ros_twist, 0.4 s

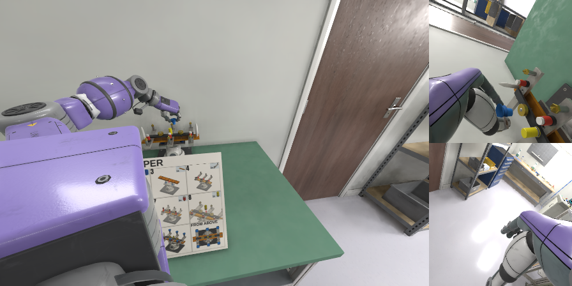R 380 -438 475, 0 0 -100, 98 -18 0, 96, tips 15 -12 123, 21 106 124, 4 106 125, -13 107 122. L 244 757 245, 15 51 -84, -96 27 -1, 10, tips 15 -29 124, 15 -64 125, 6 -45 63, -10 -42 56. Base. Head 63 32. Camera 127 80 516, 39 76 -52, 89 -45 0

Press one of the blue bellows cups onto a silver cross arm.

right_twist: {linear: {x: 0.000, y: 0.000, z: 0.000}, angular: {x: 0.00, y: 0.00, z: 0.00}}
right_gripper: {position: 0.096}
right_thumb: {thumb_x: 0.000, thumb_y: 0.000, thumb_z: 0.000}
right_index: {index_x: 0.000, index_y: 0.000, index_z: 0.000}
right_middle: {middle_x: 0.000, middle_y: 0.000, middle_z: 0.000}
right_ring: {ring_x: 0.000, ring_y: 0.000, ring_z: 0.000}
left_twist: {linear: {x: 0.166, y: 0.117, z: 0.016}, angular: {x: -0.01, y: 0.06, z: 0.31}}
left_gripper: {position: 0.000}
left_thumb: {thumb_x: 0.000, thumb_y: 0.000, thumb_z: 0.000}
left_index: {index_x: 0.000, index_y: 0.000, index_z: 0.000}
left_middle: {middle_x: 0.000, middle_y: 0.000, middle_z: 0.000}
left_ring: {ring_x: 0.000, ring_y: 0.000, ring_z: 0.000}
cmd_vel: {linear: {x: 0.000, y: 0.000}, angular: {z: 0.000}}
head: {pan: 0.00, tilt: 0.00}
